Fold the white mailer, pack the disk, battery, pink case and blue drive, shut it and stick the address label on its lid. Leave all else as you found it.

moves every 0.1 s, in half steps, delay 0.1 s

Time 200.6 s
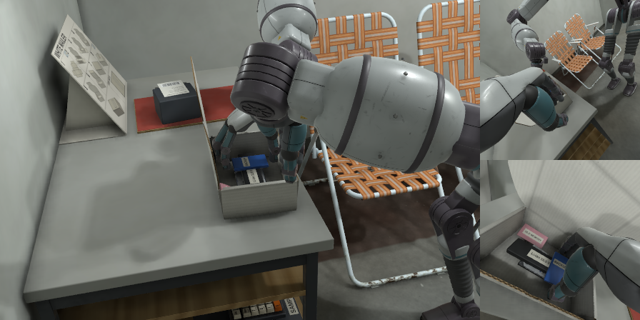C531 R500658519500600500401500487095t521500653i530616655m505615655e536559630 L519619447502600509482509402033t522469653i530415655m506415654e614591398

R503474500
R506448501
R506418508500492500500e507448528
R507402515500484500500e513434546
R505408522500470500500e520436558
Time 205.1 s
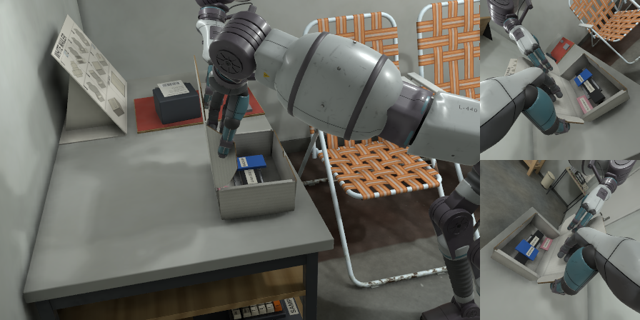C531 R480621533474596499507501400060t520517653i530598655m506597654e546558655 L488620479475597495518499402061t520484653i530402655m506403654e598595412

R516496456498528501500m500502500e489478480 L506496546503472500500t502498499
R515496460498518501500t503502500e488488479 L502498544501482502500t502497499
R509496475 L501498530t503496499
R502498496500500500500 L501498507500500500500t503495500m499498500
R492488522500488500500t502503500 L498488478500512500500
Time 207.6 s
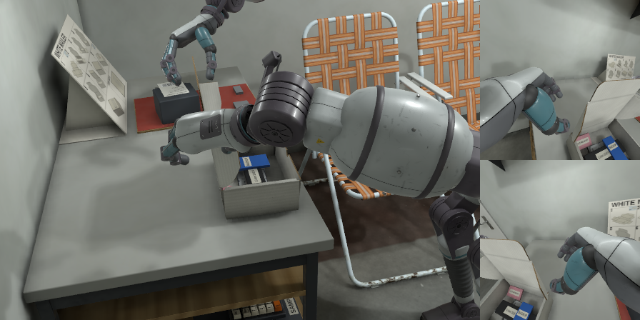C531 R468617553509572431401499486060t521518653i530598655m506598654e564558679 L479616457492571570599500511059t521482653i530402655m505402654e619604401

R497554490 L496556508
R501536492 L499536508
L500512503
hold
hold
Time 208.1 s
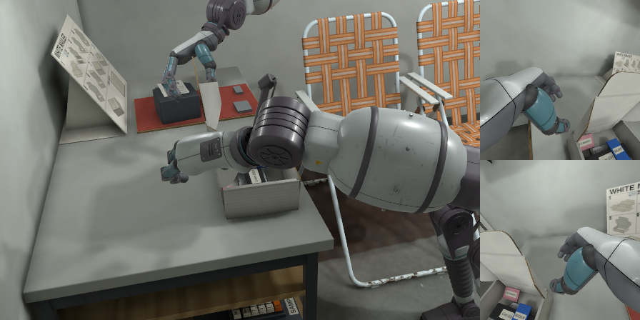C531 R467625552509571430401500487060t521518653i530598655m506598654e562561677 L478624458491571570599500512059t521482653i530402655m505402654e620608403

R516498472t500501500i500499500 L510498528500498500500i500501500
R529498444500498500500t500504500i500496500m500496500 L518498555t500496500i500504500m501504500
R534500427t500508500i500492500m500493500 L517496573500498500500t500493500i500508500m501508500
R529502434t500510500i500490500m500490500e480512475 L512496570t500490500i500510500m500510500e494504505
R526502436t501511500i500489500m500489500 L508496571t500490500i500511500m500511500
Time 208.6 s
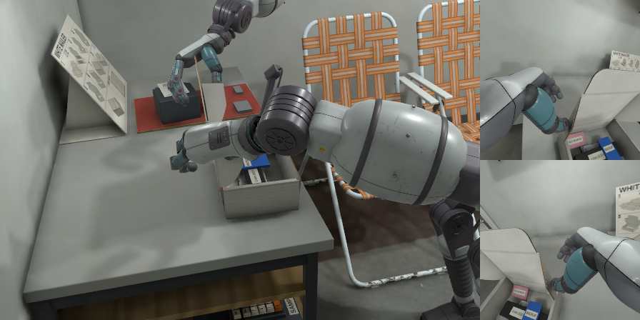C531 R473625540510571430401500486046t520525653i530591655m506591654e559563673 L482623470490571570599500514046t520475653i530409655m506409654e621609403

R522500441t501510500i500489500m500489500 L505498565t501491501i500511500m500511500
R514502443t502510500i500489500m500489500 L500500558t502491501i500511500m500511500
R503502449t502509500i500489500m500489500 L494500551t503491501i500511500m500511500
R498500458t502497500i500494500m500495500 L488502540t502503500i500506500m500505500
R496500470i500501499m500495500 L490502529i500501500m500505500
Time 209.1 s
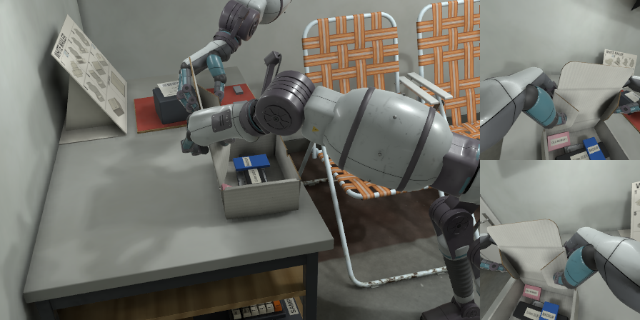C531 R476625527510571430401500486019t520536653i530576655m506575655e555567666 L481623483490571570599500514019t520465654i530425655m506425655e617611407

Rt503512497i500492497m500497498 L494502518t503486496i499508497m500503498
R501500494t504530491i500484494m500493496 L498500507t504469491i499516493m500507496
Rt505539486i499475491m500491495 Lt505459486i499524490m501509495
Rt502526490i499481492 Lt503474490i500518492m500506497
Ri499479492m500493498 Lt502477491i500520492m500506498
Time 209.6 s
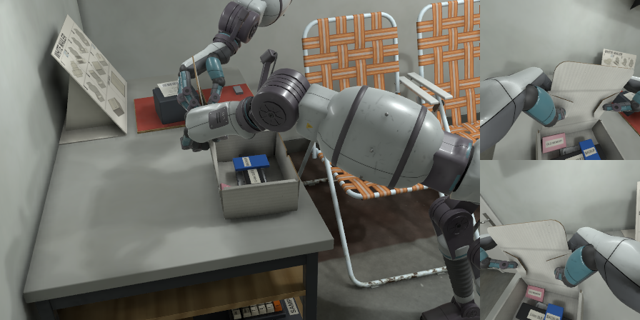C531 R476625525510571430401500486002t522547650i529570653m506570652e554568665 L480623486490571570599500514003t522453651i530430653m506430652e616612408

Rt502523491i500479491 Lt503475490i499521491m500507498
Rt502519493i501481493 Lt502474489i498522490m501508497
Rt501514496i501486495m501496499 Lt502476490i499521491
Rt501511497i501489496m501497499 Lt502483494i503513496m500505498
R503498500t500504499i499496499m500499500 L503500498t502494499i502505499m500502500
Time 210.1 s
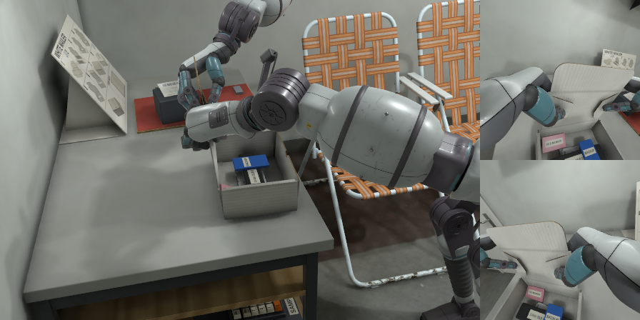C531 R476625525509571430401500487003t522546651i530569654m506569653e554568665 L480623486490571570599500514002t521454651i528431653m506431652e616612408

R506498501t499500499i499500499m499500499 L507498499t499500500i499499500m499499500
R508496501i499501499m499501499 L510498500
R509496505t500500499i499501499m500501499e503492508 L510498497t500500499i499499499m500499499
R507496512i499501500m500501500 L510498487t500500499i499499499m500499499
R503496523t500499500i499502500m500503500 L509500475t500502499i499498499m500497499
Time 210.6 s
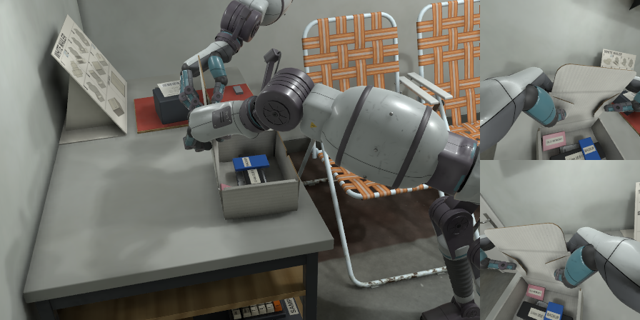C531 R477624526509571430401500486008t521543651i528572653m505572653e554568666 L482623485490571570599500514008t521457652i528429653m506429653e617612407

R496496544t500493500i500507500m500509500 L508496458t500507500i500492500m500491500
R488494566t500487501i501513500m501514500 L509494444t500513501i501486501m500486501e524482476
R483490575t501483501i501517500m501516501 L507488431t501516501i502482501m500484502
R483486572t501489502i502511501m501509502 L505486429t501511501i502489501m500491502
R484486561t500496501i501503501m500503501e521470529 L501484433t500504501i501497501m500497501
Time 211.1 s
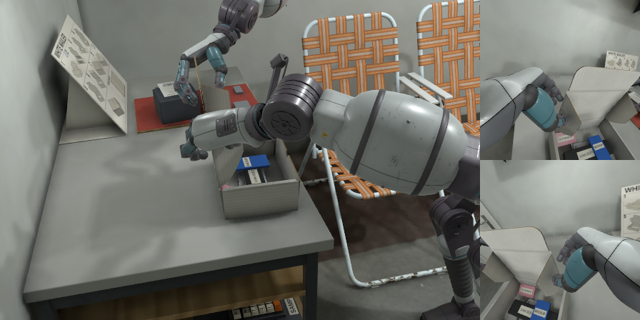C531 R475622539509571430401500487039t521529652i528588654m506588653e559564673 L484621472490571570599500514039t521472652i529411654m506412654e622609402

R483482549i501498501 L498482446
R488486527t500502500m500499500 L495484468t500498500i500502500
R496494511 L498492488
Lt500499500
hold
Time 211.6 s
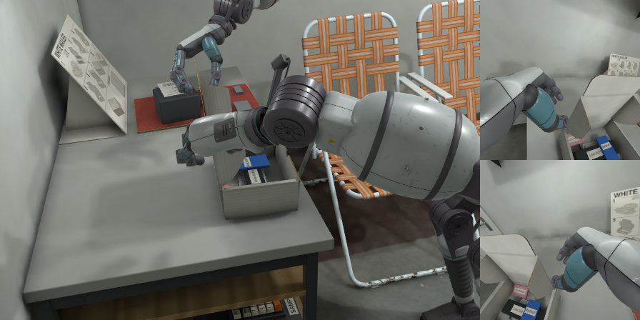C531 R473620547510571430401500486040t521528653i530588655m506589654e563559678 L484618463490571570599500514041t522472653i530412655m506411654e624606399

hold
R489474499509502508500 L495508497497510502500t500504500i500496500m500496500
R477444500519506518500 L491516492493520508500t500508500i500492500m500493500
R466406496532510531500 L484526487486536514500t500511500i500490500m500490500
R464394493541514536500e479456476 L482536481482548519500t500511500i500489500m500489500
R461390483543514538500e469452464 L478542479479556522500t500512500i500489500m500489500
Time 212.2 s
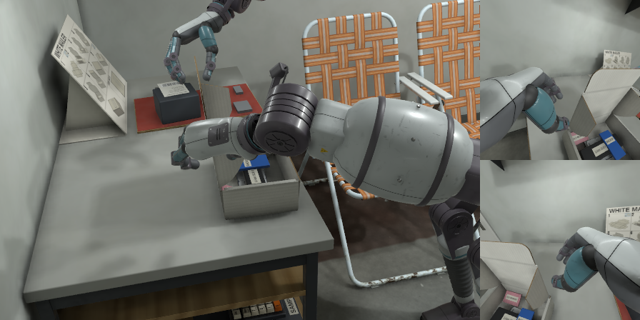C531 R468610548499579439401491489040t521528653i530588655m506589654e562556677 L483621462496574567600505501054t521479653i530405655m505405654e621607402

R463410473541514536500e460456450 L477546475479558522500t500512500i500489500m500489500
R473440453540512535500e449470433 L478548479477558523500t500511500i500489500m500489500
R484454431540512537500e441474416 L478542485477558523500
R498472404540514537500e432480395 L485546491475558523500t500504500
R507480387540514537500e427482369 L492546499475560523500
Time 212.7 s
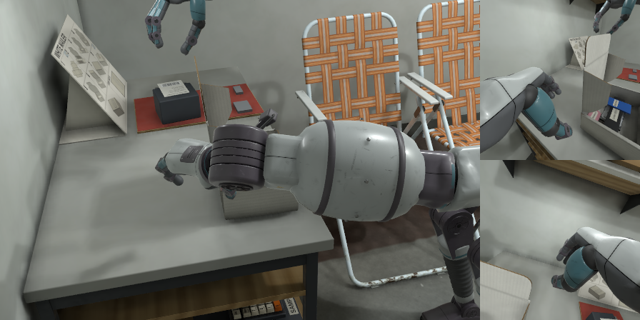C531 R459590539463589474409460492040t521528653i530588655m506588654e548545658 L478634456511586549582520446088t521496653i530387655m505388654e600605415

R514492379530510528500e434486366 L498548507475560523500
R518500384519506518500e447494376 L502550516476558521500
R516508395e460500391 L507552522476558521500
R514506402505502503500e469502402 L510552525478554520500
R510502416e476504415 L508540519482544516500
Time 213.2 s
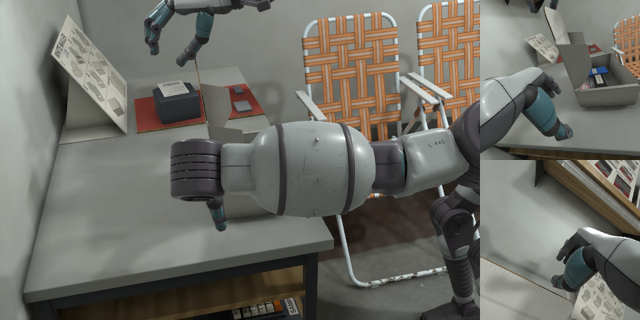C531 R461588514447585493416447489040t521528653i530588655m506588654e537544634 L478646457511596527545520413090t521497653i530387655m505387654e590601424

R510500429500500500500e483500434 L504528512486530511500
R508500458 L504516505492516506500
R503498485
hold
hold
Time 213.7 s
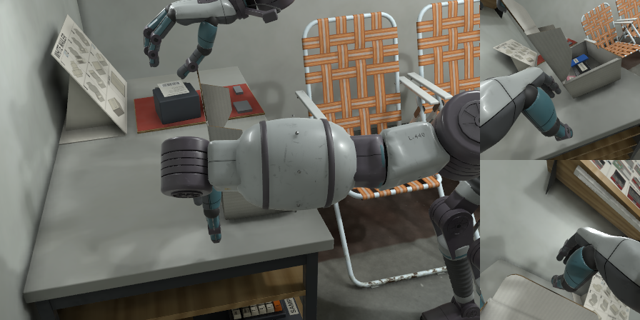C531 R463588499447585494416447489040t521528653i530588655m506588654e534544620 L479653459507599516521514403090t521497653i530387655m505387654e586600428

hold
R520502502500500503500 L500500500
R541502503499500506500
R556504506499500511500e503504513
R562504507498500514500e503504513
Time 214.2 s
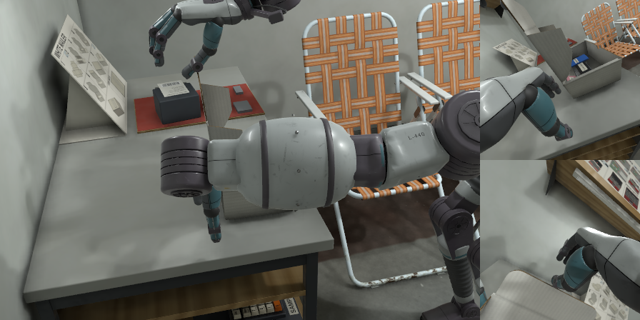C531 R468588500445583493417445489040t521528653i530588655m506589654e534545622 L479653459507599516521514403090t521497653i530387655m505387654e586600428

R563506509499500518500e502510509
R561510510497500525500t500498500e501518504
R556508509496502537500t500497501e499524498
R550508509494502548500t499495501e497530490
R550512509494502563500t499494501e494540477
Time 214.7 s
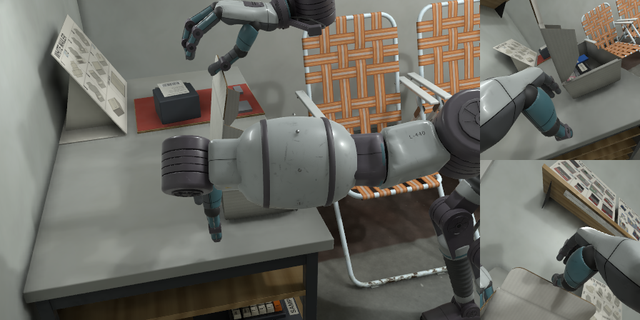C531 R482588502427568491432427492037t522531653i530588655m506588654e534549623 L479652459507599516521514403090t521497653i530387655m505387654e586600429

R552516507492500573500e493548465
R554526503492500573500t498492501e495572461
R548536503493500565500e502602473
R539546505495502545500t499489501e510610490
R528556506497502525500t500485501e514600502
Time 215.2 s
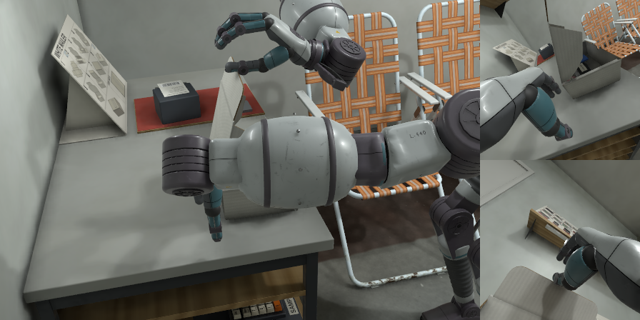C531 R494587504403523487477403498033t520535652i530588655m506588654e533562618 L480652459507599515521514403090t521497653i530387655m505387654e586600429

R518558504501500504500t500479502e517584512
R512564503503500490500t500475503e521578519
R511556501505500481500t500480502e523572523
R513548500504500473500e524568524
R510534500505500465500e523556525
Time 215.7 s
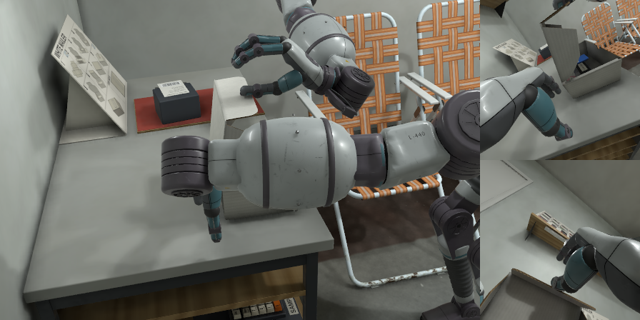C531 R500600505403521488479402498046t521522654i530588655m506588654e538583621 L479652459507599516521514403090t521497653i530387655m505387654e586600429

R502522499506500457500t501495500e515526522 L501500504
R492512499508500443500t501497500e504496518 L496506524
R486514498508500430500t501498500e497480512 L493516552
R486516498510500423500t501499500e495476509 L491522579
R489516499509498424500t501499501e494474505 L489518593
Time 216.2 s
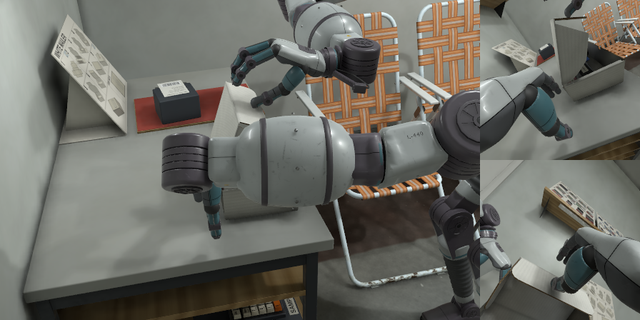C531 R501607505421560491440420493046t521522653i530588655m506588654e540588626 L479654464507598516521514403090t521497653i530387655m505387654e586601430

R494518499507498435500t501500501e496480501 L490518600
R496518501506500449500t501500501e496490498 L493516597
R497510500503500472500t500501500 L496510585
R499506498 L502512567500500500500
Rt500501500 L501506540
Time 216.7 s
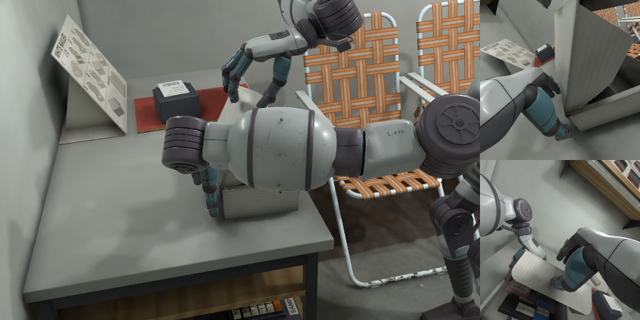C531 R501612505459591495410459489044t522524654i530588655m506588654e539583626 L477658487508599515521513403090t521497653i530387655m505387654e583606438

Rt500501500
Rt500502500
hold
hold
R496512501503500488500t500501499 L501502502
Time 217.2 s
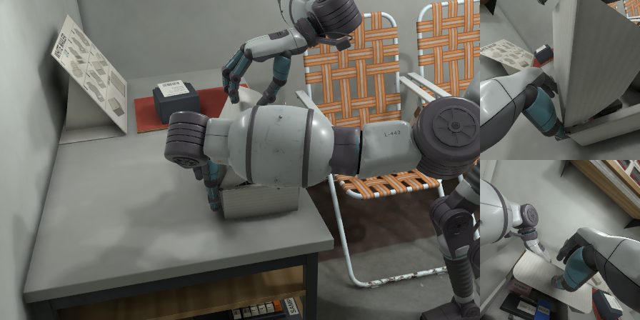C531 R501612504460592495409460488041t521527654i530588655m506588654e539583626 L477658492507599515521513403090t521497653i530387655m505387654e583607440

R497524502503500472500
R500536503506500457500e499500493 L501502502500502500500
R502542503506500449500e498502488
R504538502506500459500e498506488
R510538503503500478500e502514496
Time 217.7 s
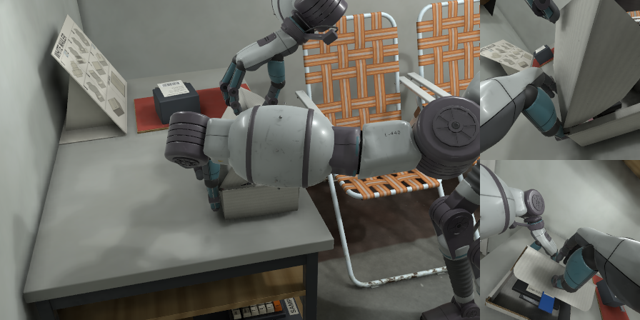C531 R503617505486599499402485487040t522528653i530588655m506588654e539583624 L477658493507599515520513403090t521497653i530387655m505387654e583607440

R515536503500502503500t500501501
R521536507497502522500
R525540506496500531500
R525540506496500534500t500505500
R524542504496500534500
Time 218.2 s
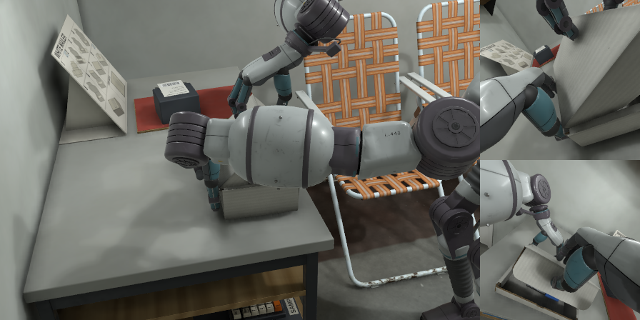C531 R508626506485599498402484488044t522524654i530588655m506588654e541589625 L478658493508599515520513403090t521497653i530387655m505387654e583608440

R524540504497500535500t499506499e513528507 Lt501500500
R522542503496500537500t499507499e514528504
R521540504495500535500e514530502
R518542504495500532500t500506499e514534502
R514536502496500531500 Li501500500
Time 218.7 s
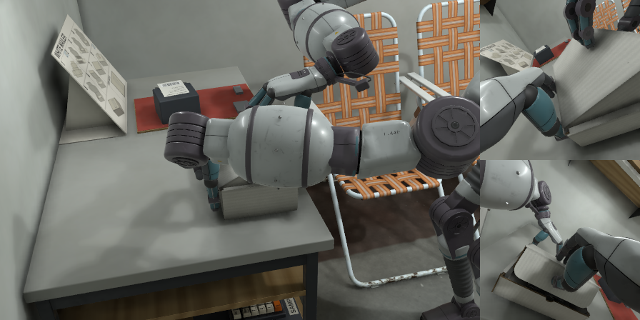C531 R513636507456589495411455489040t521528653i530588655m506588654e545598627 L477658493508599515520513403090t521497653i529387655m505387654e583608440

R508522501
hold
R496500501498500504500
Lt502500500
R496500501500500503500
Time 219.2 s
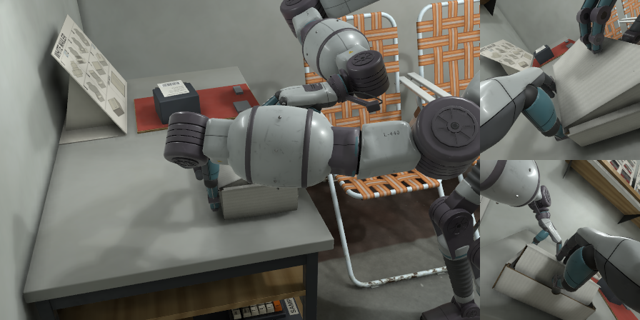C531 R515640507447584494416446489039t521529653i530588655m506588654e546601627 L477658493508599515521513403090t521497653i530387655m505387654e583608440

Rt500503500
R502500499502500496500t501500500i500503500m500502500
R514504499502498486500t500499500
R520512499502498480500 Li501500500
R524520501503498478500t500498500e502500503
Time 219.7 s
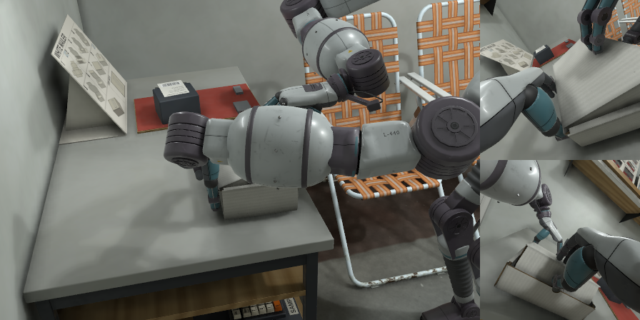C531 R516640507450587494414450489042t521528653i530590655m506591654e546601627 L477658493508599515520513403090t522497653i530387655m505387654e583608440

R520526499502500480500t500498500e503504500 L493498495t499500500
R513528497500500487500t500498500e504508499 L482492486
R509532498e504514499 L482486468
R503528500500500497500m500497499 L492478448i499500500
R500518500t500499500m500497499 L503468421
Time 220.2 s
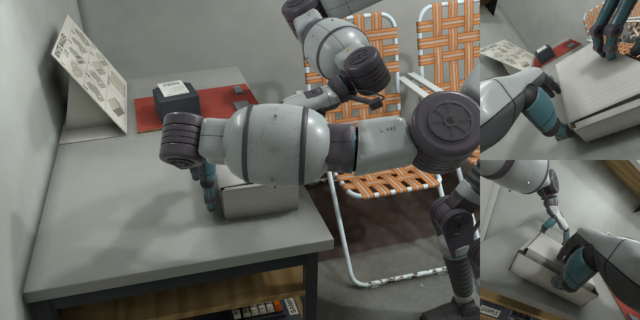C531 R521647507462592495408462488046t521526653i530591655m506593655e547602627 L475657490508599515520514403090t522497653i531387655m505387654e581605441

Rm500497500 L511456402
L521454391500496500500e527474438
L536458395500494503500
L553456402501490504500
R500502500 L568454413501486507500
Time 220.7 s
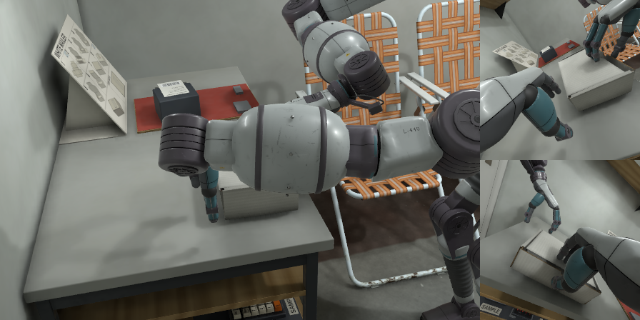C531 R521649507463593495408462488045t521525653i530591655m506590655e547603627 L480646464505599515523514404090t522497653i530387655m505387654e591601423

L580452421502482509500
L585452427502480509500e618508404
Rm499499500 L577460436502482509500e606500418
L561466449503486508500
L539482469502492503500
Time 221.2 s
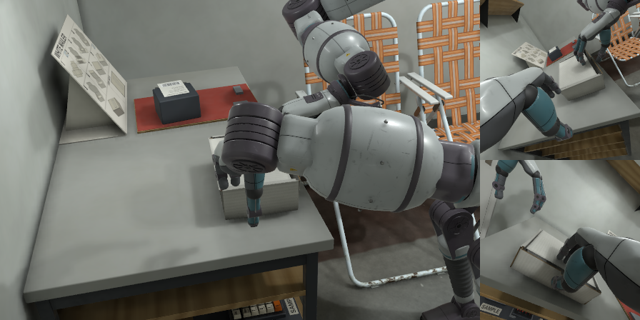C531 R521649507462593495408462487045t521525653i530591655m506590655e547603627 L497635447496599515535516408090t522497653i530387655m505387654e613603404

L517492486
Rm501500500
hold
hold
R501474504t500502500i500497500m500498500
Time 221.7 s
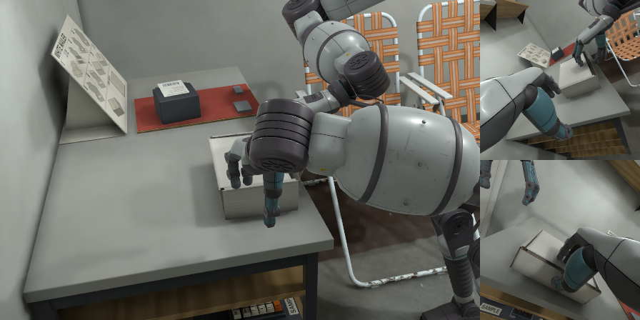C531 R521649507462593495408462488045t521525653i530591655m506590654e547603627 L502633443494598516538517409090t522497653i530387655m505387654e620603400

R500446513t500501500i500499500m499500500
R494430525499504498500t501509499i500494499m500497499e489464522
R485438540499508496500t502522495i500486497m500493498
R466454560500516490500t500501500i500497500m500497500
R448470577500526484500t500503500i500497500m500498500e506476549
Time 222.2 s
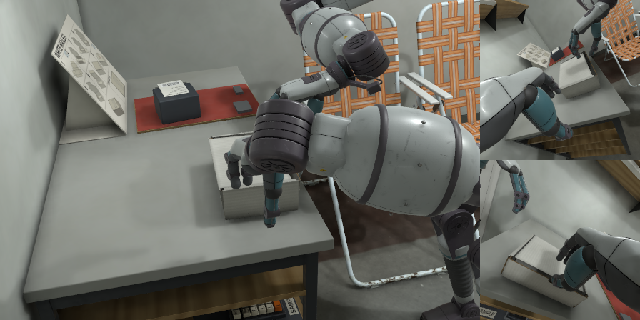C531 R519636513464593496407464491024t522539651i530581653m506585653e546597633 L503633443494598516538517409090t522497653i530387655m505387654e620603400

R431482593499532480500t499490503i500506502m500502502e509476554
R422486598498536478500m500501501e512476554
R418488603498538478500e514478553
R418484603497538480500i500501500e513476548
R419488610497536480500e517478550
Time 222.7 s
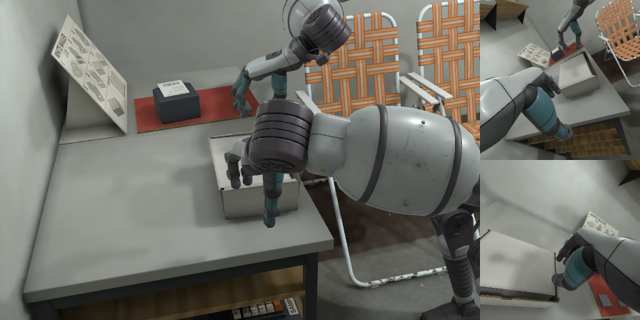C531 R504632534479598502404479516035t521531653i530586655m506586655e549592644 L502633443494598516538517409090t522497653i530387655m505387654e620603400

R418492616495536481500e521478552
R419494620492536481500e523480551
R422496618491538482500e521482549
R423496615489538483500e518484539
R420494612489536483500e515484532
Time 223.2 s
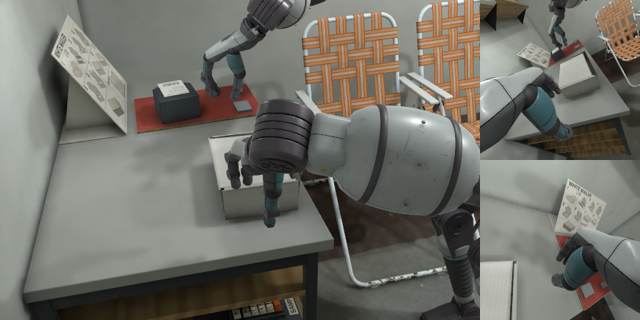C531 R485631563498600500412498547035t521530654i530586655m506586655e554587657 L503633443494598516538517409090t522497653i530387655m505387654e620603400

R423494612489536483500e513486526
R425496615488536484500e509486521
R425496618486538486500e506486518
R422498621486538486500e502486509
R422498618486536488500e497488502
